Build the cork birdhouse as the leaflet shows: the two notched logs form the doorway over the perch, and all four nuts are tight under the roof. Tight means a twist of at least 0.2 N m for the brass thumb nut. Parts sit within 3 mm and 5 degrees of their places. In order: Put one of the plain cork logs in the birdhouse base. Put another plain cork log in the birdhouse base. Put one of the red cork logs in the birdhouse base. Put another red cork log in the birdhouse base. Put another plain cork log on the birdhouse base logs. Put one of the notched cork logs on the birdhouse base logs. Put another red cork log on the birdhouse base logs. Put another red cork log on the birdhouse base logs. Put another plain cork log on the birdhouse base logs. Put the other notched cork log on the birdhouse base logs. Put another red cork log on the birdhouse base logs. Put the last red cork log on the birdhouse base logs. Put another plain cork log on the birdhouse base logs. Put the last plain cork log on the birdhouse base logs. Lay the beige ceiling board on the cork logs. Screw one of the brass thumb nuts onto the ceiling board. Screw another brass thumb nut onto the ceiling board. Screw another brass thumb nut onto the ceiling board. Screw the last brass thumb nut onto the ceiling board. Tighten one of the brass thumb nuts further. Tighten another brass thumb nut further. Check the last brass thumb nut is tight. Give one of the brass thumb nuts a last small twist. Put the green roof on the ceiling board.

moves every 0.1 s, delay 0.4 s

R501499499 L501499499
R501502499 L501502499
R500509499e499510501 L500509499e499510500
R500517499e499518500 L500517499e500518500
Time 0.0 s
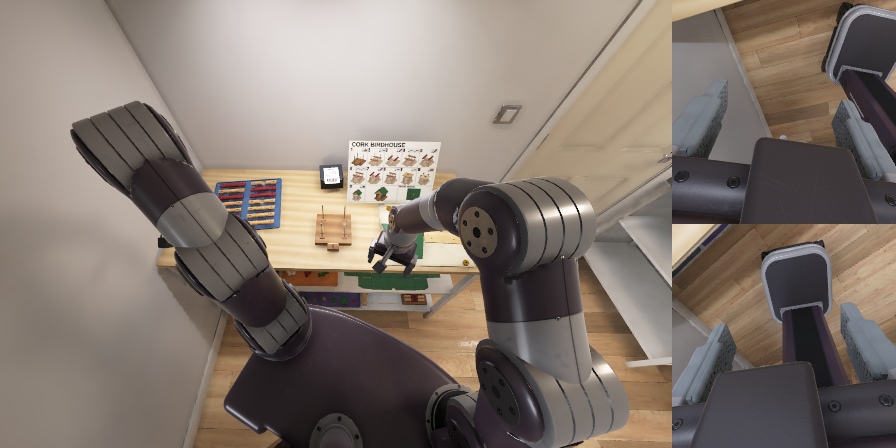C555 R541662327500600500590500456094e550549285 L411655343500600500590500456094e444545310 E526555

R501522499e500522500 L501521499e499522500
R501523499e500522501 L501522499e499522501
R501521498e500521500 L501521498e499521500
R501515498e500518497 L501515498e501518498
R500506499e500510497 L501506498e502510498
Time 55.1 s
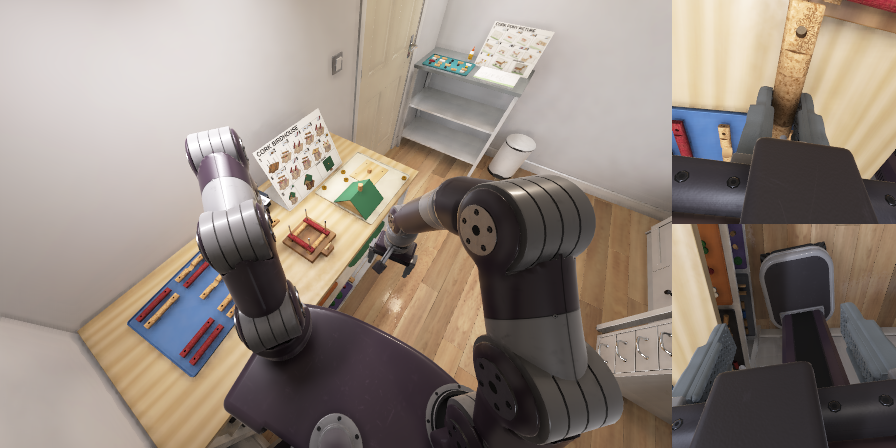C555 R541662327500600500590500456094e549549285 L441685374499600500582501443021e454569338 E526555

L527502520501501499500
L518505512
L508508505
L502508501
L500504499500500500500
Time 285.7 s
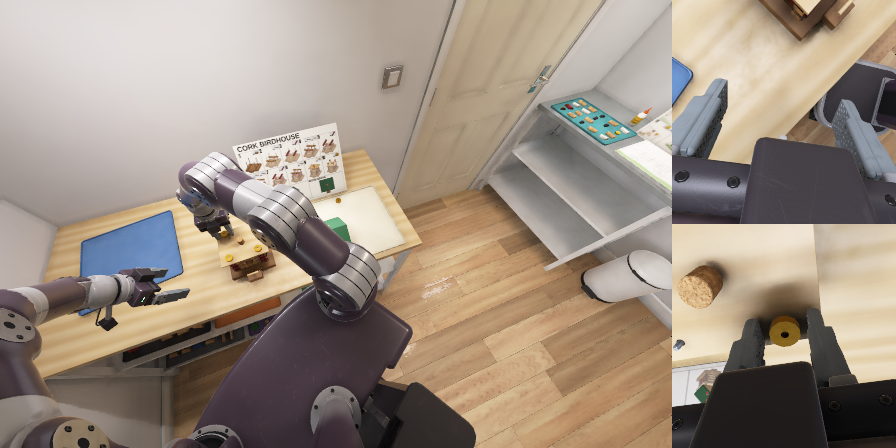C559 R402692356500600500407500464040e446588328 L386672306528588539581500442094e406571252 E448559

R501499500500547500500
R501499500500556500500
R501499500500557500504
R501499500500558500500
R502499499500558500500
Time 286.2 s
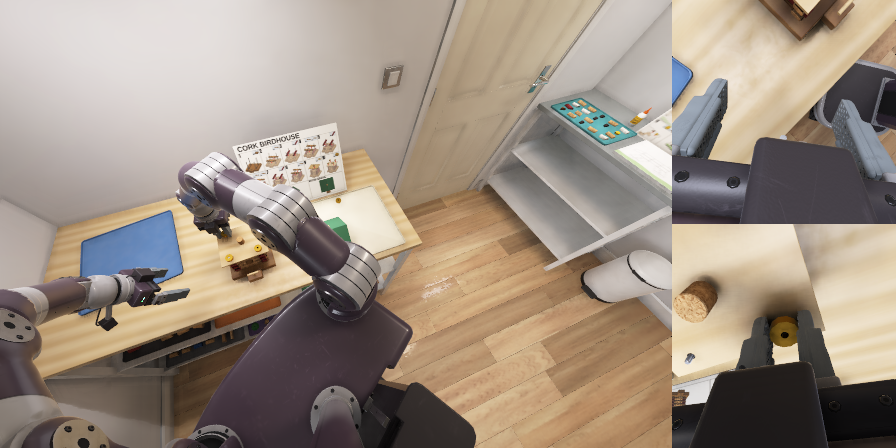C558 R402692356500600500400500491025e446588328 L386672306528588539581500442094e406571253 E448559

R502499500500558500500
R503499500500557500500
R503499500500558500500
R503499499500558500500
R503499499500558500500
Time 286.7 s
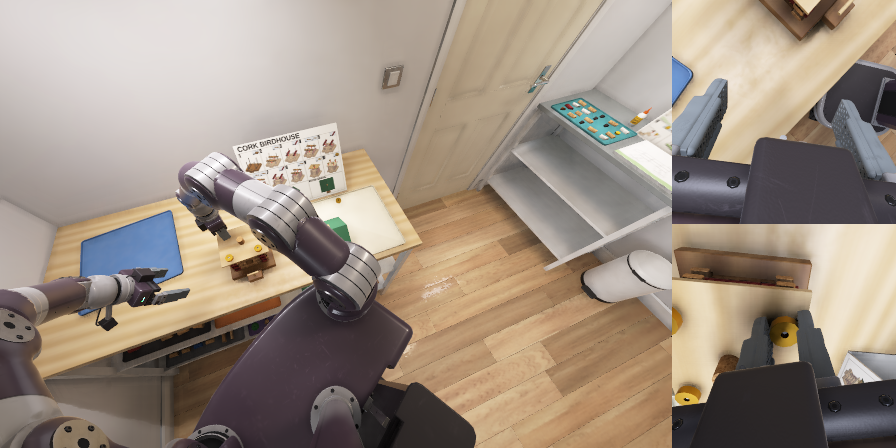C559 R402692356500600500458500591025e447588328 L386672306528588539581500442094e406571252 E448559

R502499499500558499500
R502499498500558499500
R502499498500558500500
R501500498500558500500
R501500498500557500500
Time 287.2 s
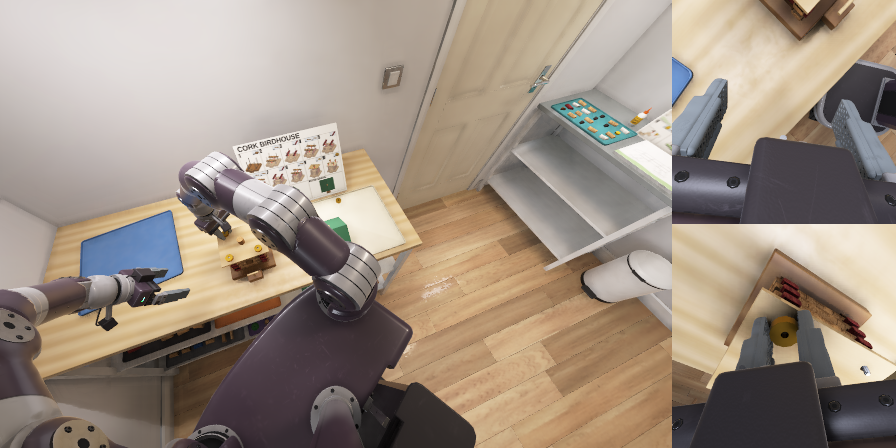C559 R402692357500600500564500577025e447588328 L386672306528588539581500442094e406571252 E448559

R500499498500557500500
R500499497500558500500
R500499497500558501500
R500499497500557501500
R500499498500558500500
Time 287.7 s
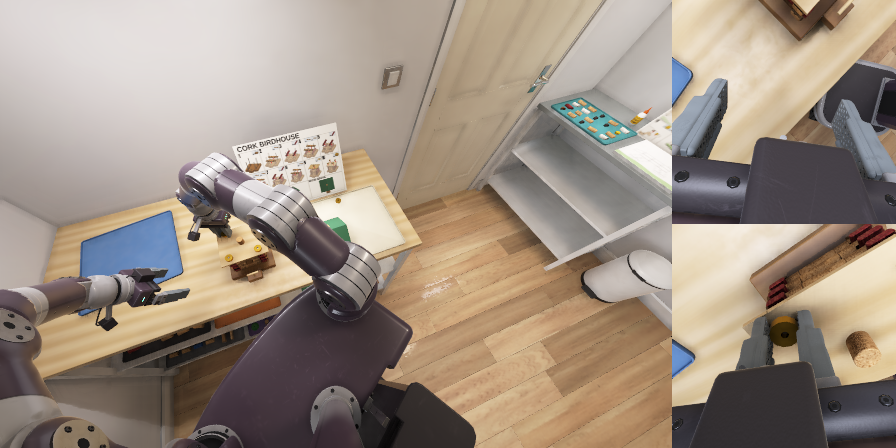C559 R402692357501600500597499476025e446588328 L386672306528588539581500442094e406571252 E448559

R500499498500554500515
R500499498500534501500
hold
R501499499500501500500
R501499499500496500500
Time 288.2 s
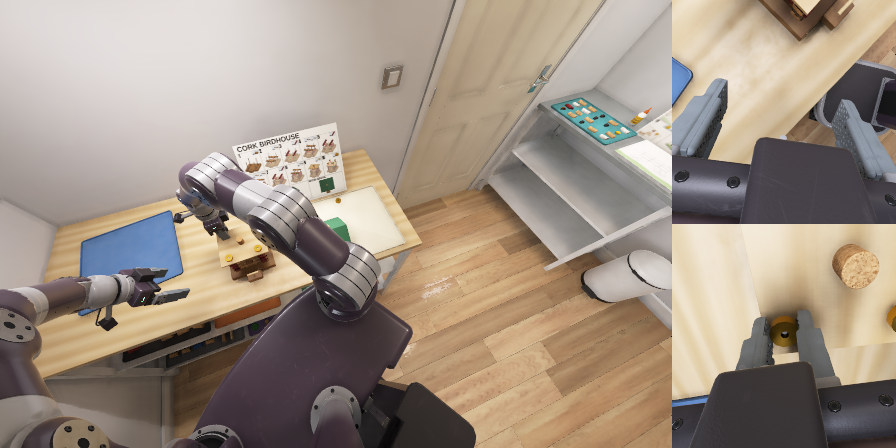C559 R402692357500600500524500403040e446588328 L386672306528588539581500442094e406571252 E448559

R501499499500475500500
R501499499500453500500
R501499500500444500500
R501499500500442500500
R501499500500442500500
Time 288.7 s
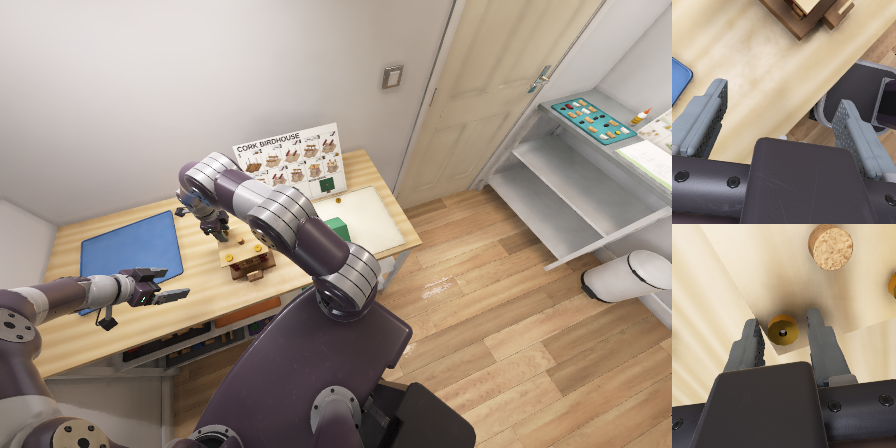C559 R402692356500600500530500405040e446588328 L386672306528588539581500442094e406571252 E448559

R501499500500442500500
R501499499500442500500
R501499499500443500500
R501499500500442500500
R501499500500442500500
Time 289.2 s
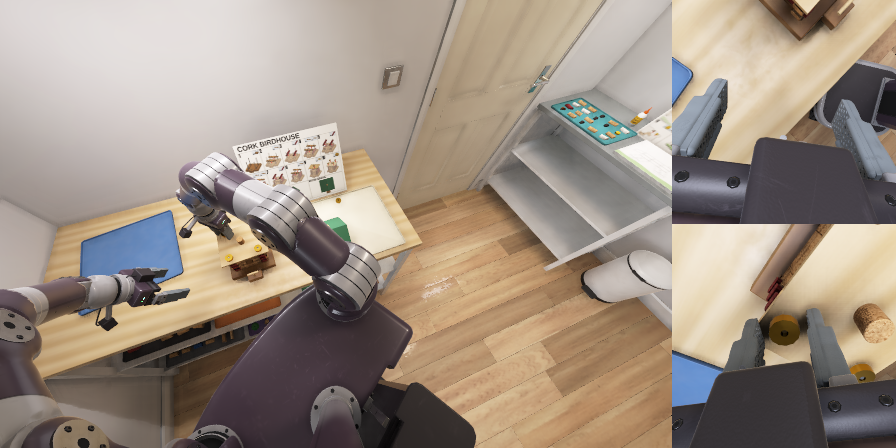C559 R402692357500600500599500485040e446588328 L386672306528588539581500442094e406571252 E448559

R501499500500442500500
R501499499500442500500
R501499499500442500500
R501499499500442500500
R501499500500442500500
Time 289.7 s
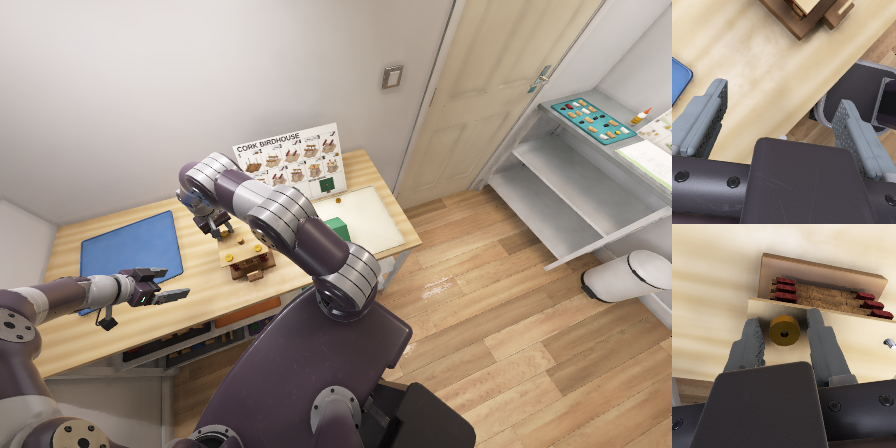C559 R402692357500600500557500582040e446588328 L386672306528588539581500442094e406571252 E448559

R501499500500443500500
R501499499500443500500
R501499499500442500500
R501499499500441501500
R501499499500442501500
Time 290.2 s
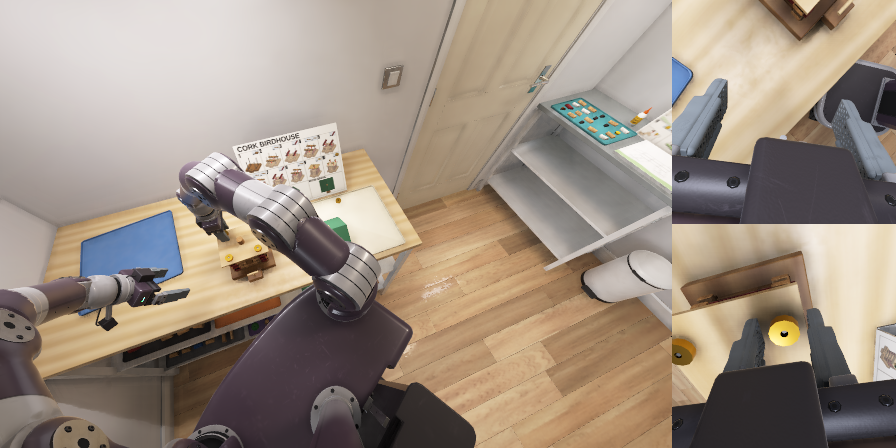C559 R402692357500600500450500587040e446588329 L386672306528588539581500442094e406571252 E448559

R501499499501442500500
R501499500501446500500
R501499500500467500500
hold
hold
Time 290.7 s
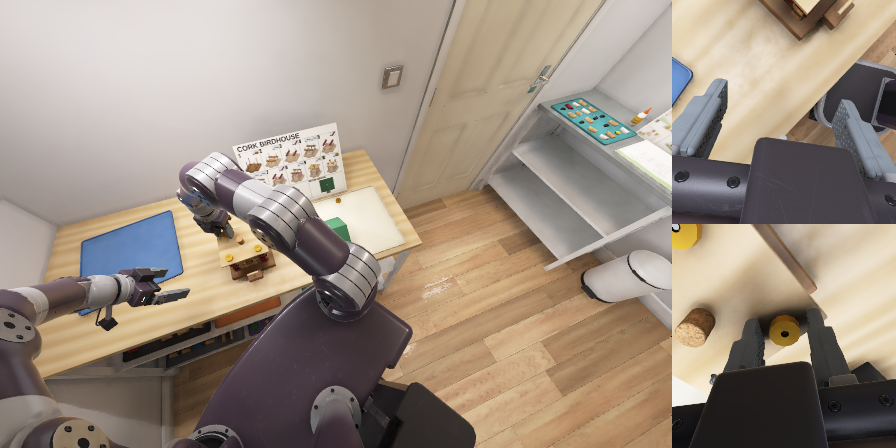C559 R402692357500600500400500493040e446588328 L386672306528588539581500442094e406571252 E448559

hold
R501499499500500500481
hold
hold
R501499499500500501493
R501499499500514500500
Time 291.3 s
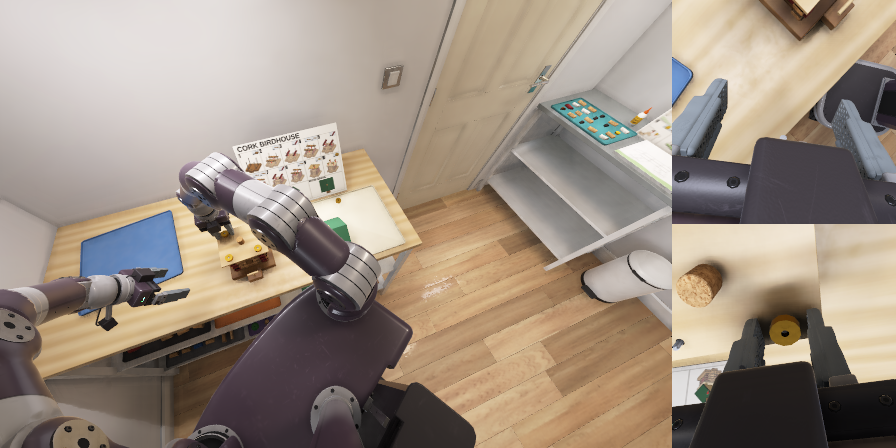C559 R402692357500600500407500464040e446588328 L386672306528588539581500442094e406571252 E448559

R502500499500538500500
R503500499500553500504
R502500499500557500500
R502500499500558500500
R502500499500558500500
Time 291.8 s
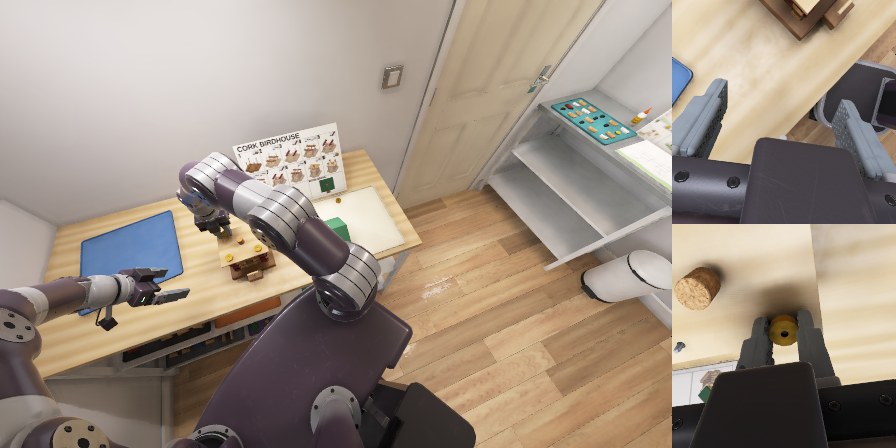C559 R402692357500600500402500481025e446588328 L386672306528588539581500442094e406571252 E448559

R502500499500558500500
R502500499500558500500
R501500499500558500500
R501500499500558500500
R501500499500558500500
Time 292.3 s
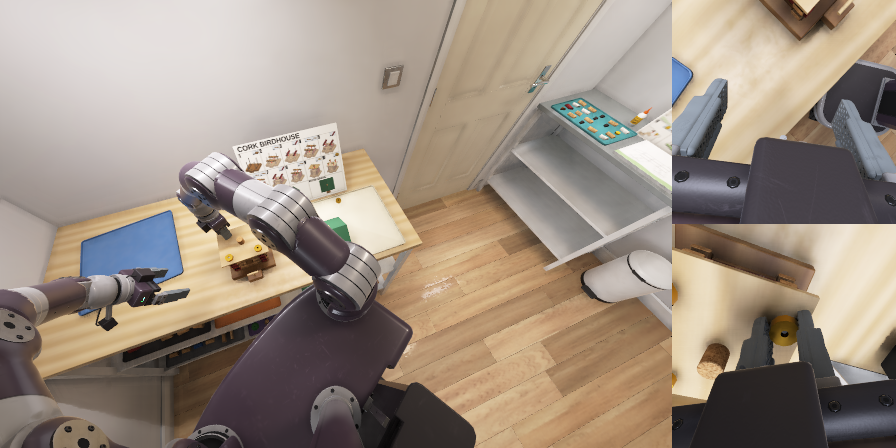C559 R403692357500600500438500579025e447588328 L386672306528588539581500442094e406571252 E448559

R501500499500558500500
R501500499500558500500
R501500499500558500500
R501500499500558500500
R501500500500557500500
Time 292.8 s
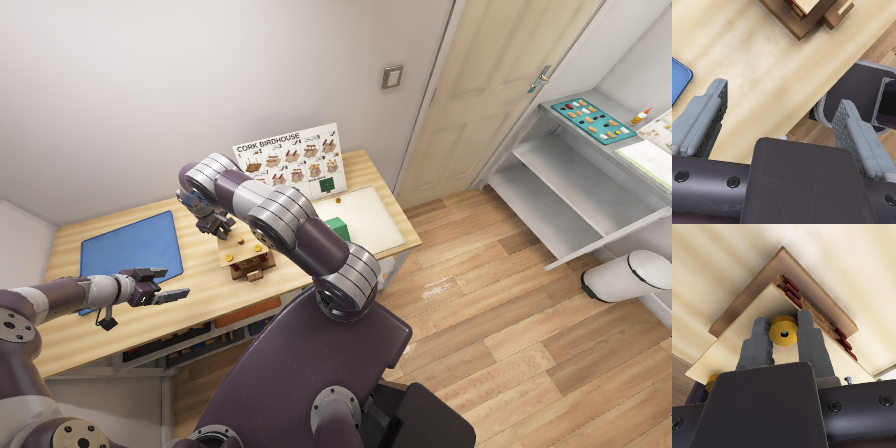C559 R402692357500600500545500589025e446588328 L386672306528588539581500442094e406571252 E448559

R501500500500558500500
R501500499500558500500
R502500500500558500500
R502500500500558500500
R502500500501558500500
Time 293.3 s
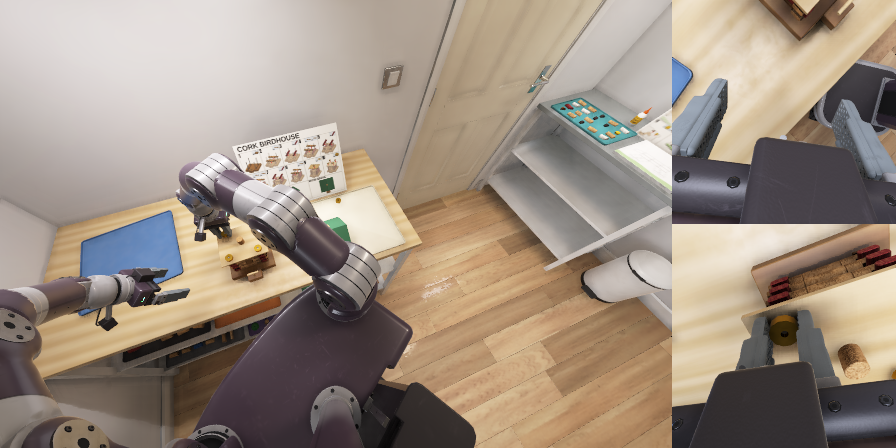C558 R402692357501600500600499498025e446589329 L386672306528588539581500442094e406571253 E448559

R502500500501558500500
R502500500500544500515
R502500500500521500500
R501499500
hold
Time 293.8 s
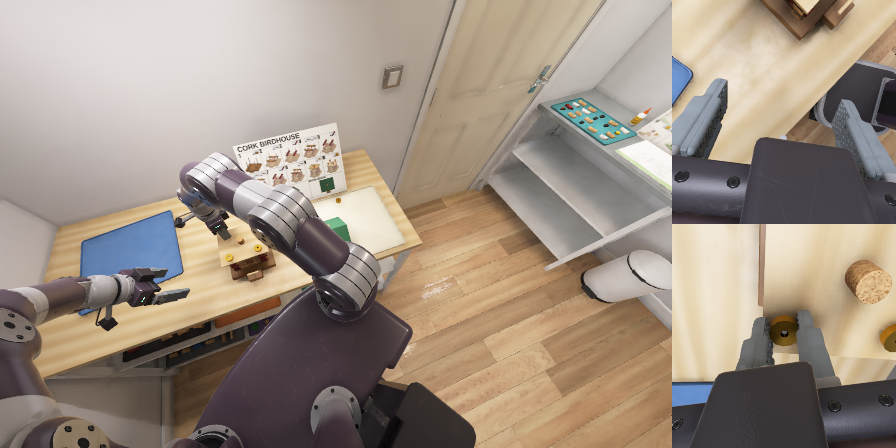C558 R403692357500600500542500409025e447588329 L386672306528588539581500442094e406571253 E448559

R500498499500486500500
R501498499500463500500
R501499499500447500500
R501499499500443501500
R501499499500442501500
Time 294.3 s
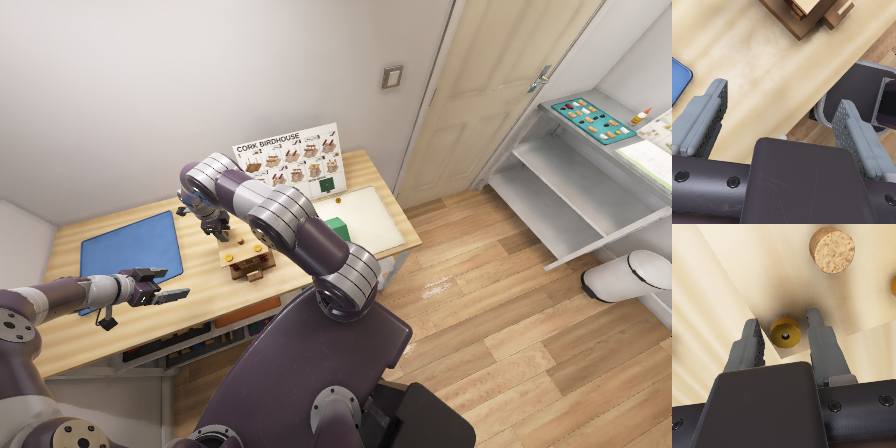C559 R403692357500600499517499401040e446589329 L386672306528588539581500442094e406571252 E448559

R501499500500442500500
R501499499500443500500
R501499499500442500500
R501499499500442500500
R501499499500443500500
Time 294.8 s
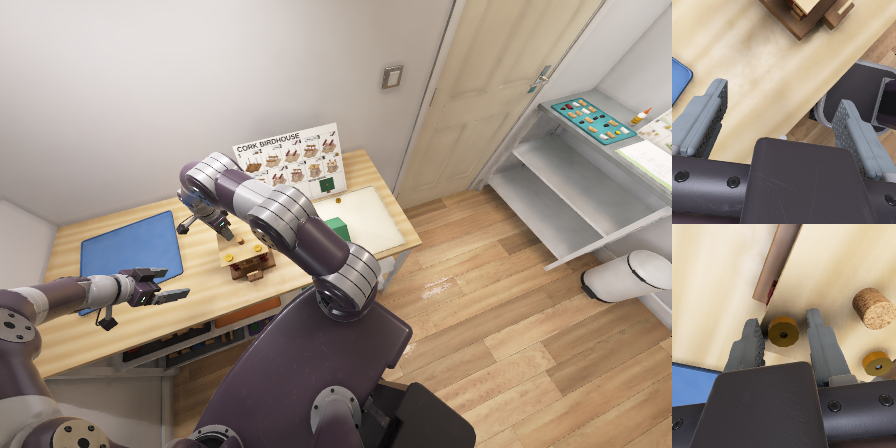C559 R403692357500600500593500463040e447588329 L386672306528588539581500442094e406571252 E448559

R501499500500442500500
R501499500500442500500
R501499500500441500500
R501499499500441500500
R501499499500442500500
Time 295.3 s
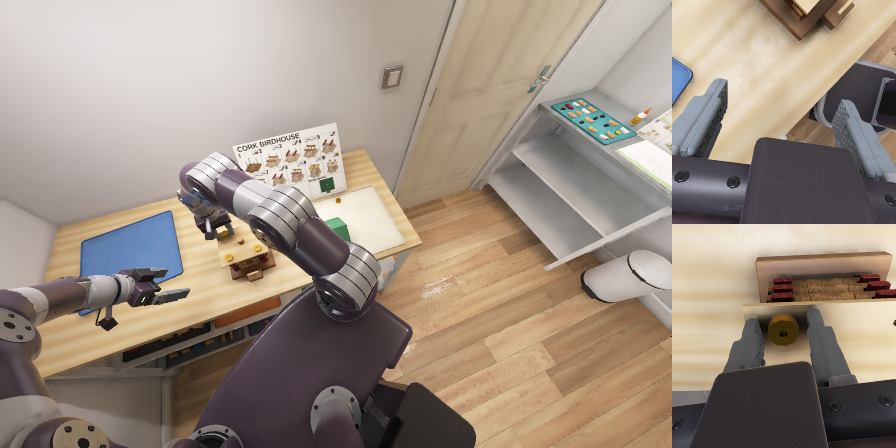C559 R403692357500600500581500558040e447588329 L386672306528588539581500442094e406571252 E448559

R501499499501443500500
R501499500501443500500
R501499500500442500500
R501499499500442500500
R501498499500442500500
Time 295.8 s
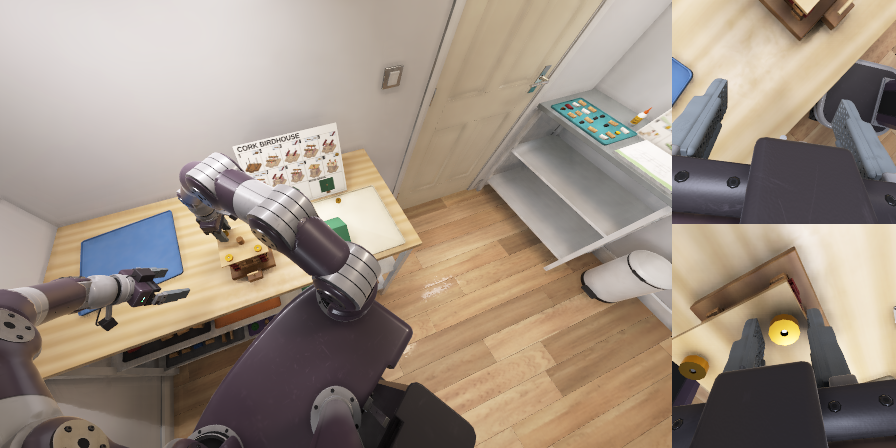C559 R403692357500600500471500596040e446588328 L386672306528588539581500442094e406571252 E448559

R501498499500442500500
R501499499500442500500
R501499499500456500500
R501499499500479501500
hold
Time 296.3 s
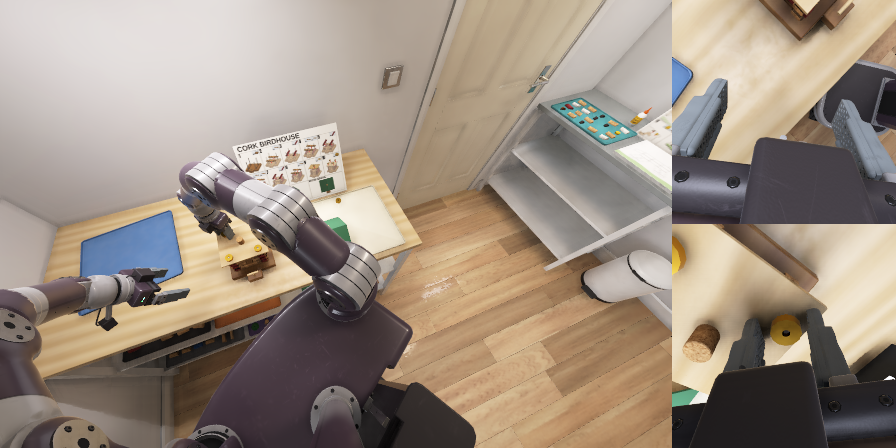C559 R403692357500600500401500515040e447588328 L386672306528588539581500442094e406571252 E448559

R501499499500500500500
hold
hold
R500500499500500500481
R500500499500504500500
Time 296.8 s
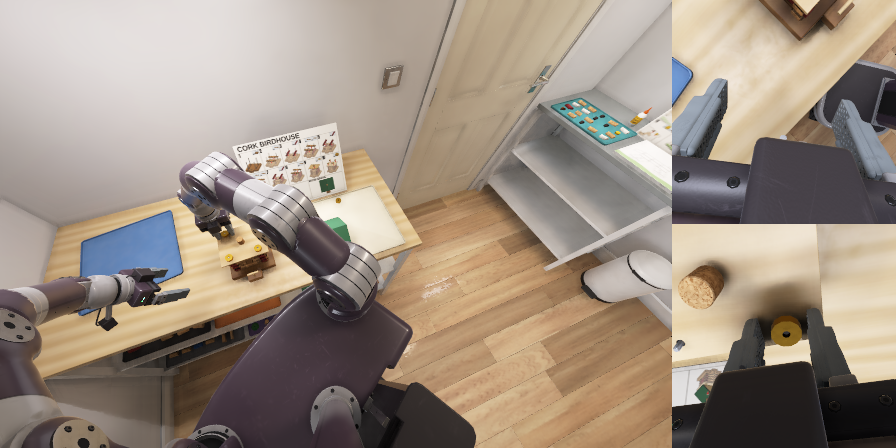C559 R403692357499600500407500464040e447588328 L386672306528588539581500442094e406571252 E448559

R501499499500525500500
R501499499500547500500
R501499499500556500500
R501499499500558500500
R501499499500557500492
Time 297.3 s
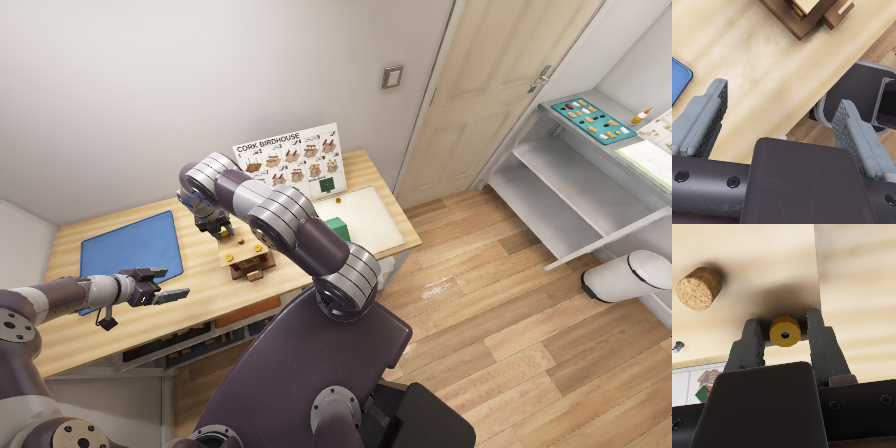C559 R403692357500600500406500466040e446588328 L386672306528588539581500442094e406571252 E448559

R501499499500557500500
R501499499500558500500
R502499499500558500500
R502499499500559500500
R502499499500558500500
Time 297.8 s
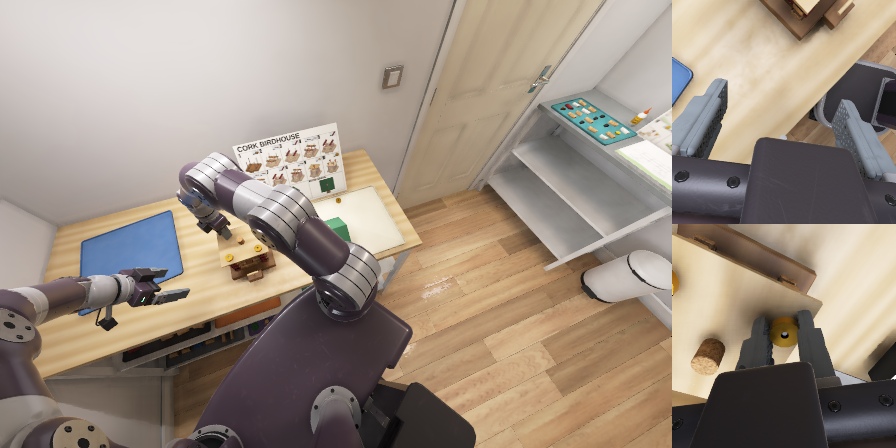C559 R402692357500600500430500571025e447588328 L386672306528588539581500442094e406571252 E448559

R502499498500558500500
R502500498500557500500
R502500498500558500500
R502500498499558500500
R502500498499557500500
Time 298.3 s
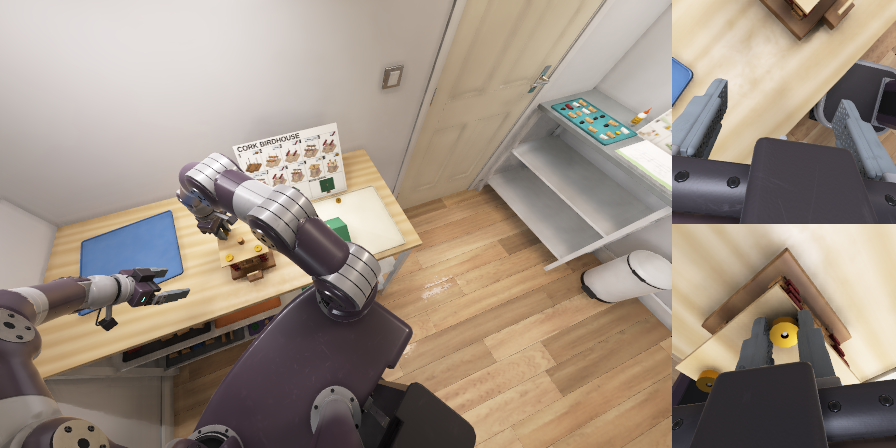C559 R402692357500600500535500594025e447588328 L386672306528588539581500442094e406571252 E448559

R501500498500558500500
R501500498500558500500
R501500498500558500500
R501500497500557500500
R501500497500558500500
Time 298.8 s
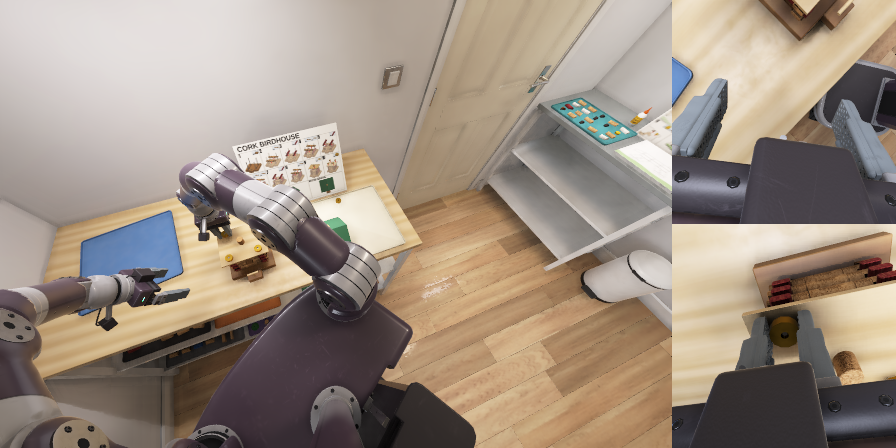C559 R402692357500600500599500510025e446589328 L386672306528588539581500442094e406571252 E448559

R500500497500558500500
R500500498500554501515
R500499498500534501500
R500499498500511500500
hold
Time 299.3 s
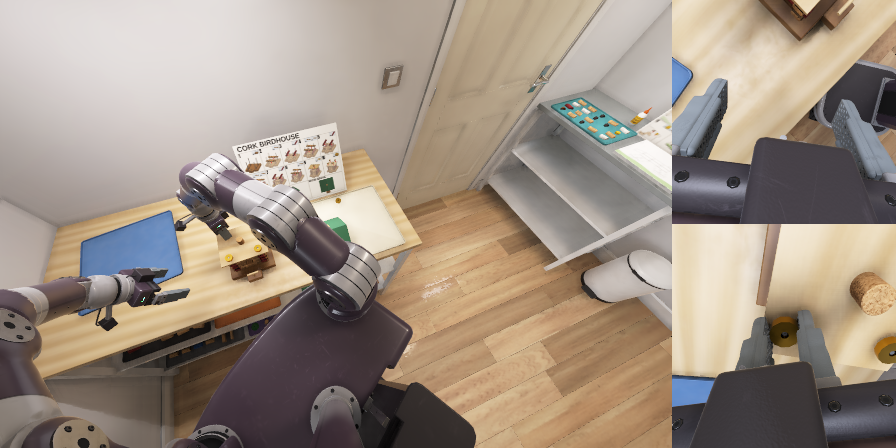C559 R402692357500600500552500415025e446589328 L386672306528588539581500442094e406571252 E448559

R501499500500495500500
R501499500500475500500
R501499499500453500500
R501499499500444500500
R501499499500442500500
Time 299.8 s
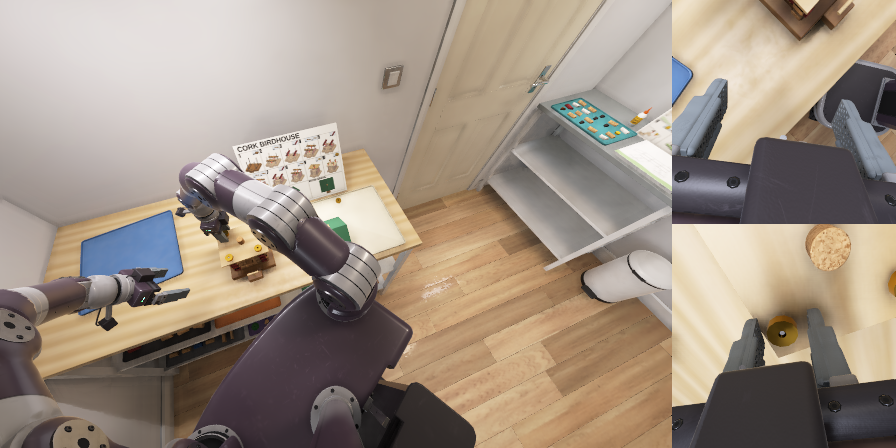C559 R402692356500600500514500401040e446589328 L386672306528588539581500442094e406571252 E448559

R501499499500442500500
R501499500500442500500
R501499500499442500500
R501499499499442500500
R501499499500443500500
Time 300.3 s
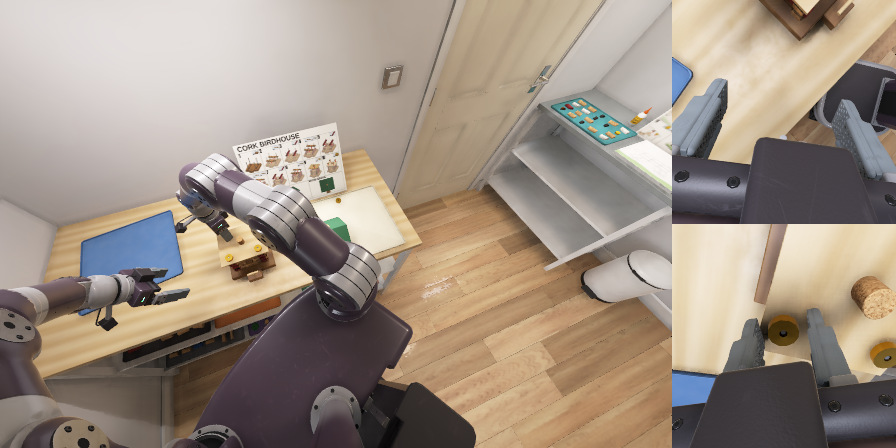C559 R402692356500600500588500453040e446589328 L386672306528588539581500442094e406571252 E448559

R501499499500443500500
R501499499500442500500
R501499500500442500500
R501499499500442500500
R502499499500442500500
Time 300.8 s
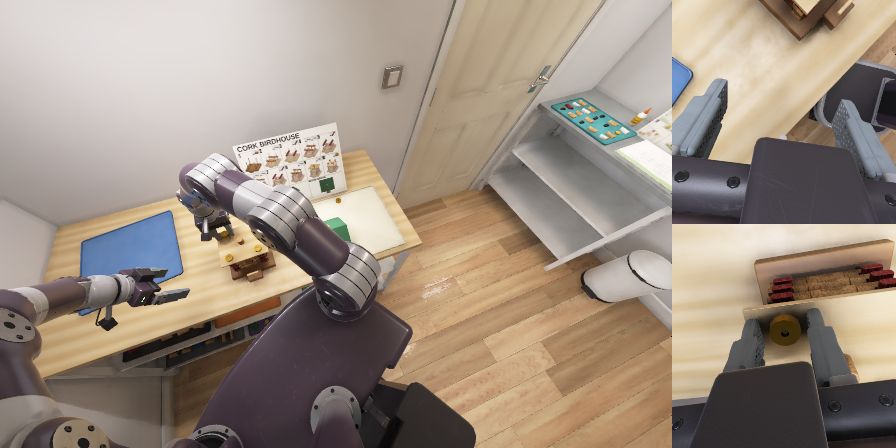C559 R402692356500600500581500559040e446589328 L386672306528588539581500442094e406571252 E448559

R502499499500442500500
R501499500500443500500
R501499500500442500500
R501499500500442501500
R501499500500442501500
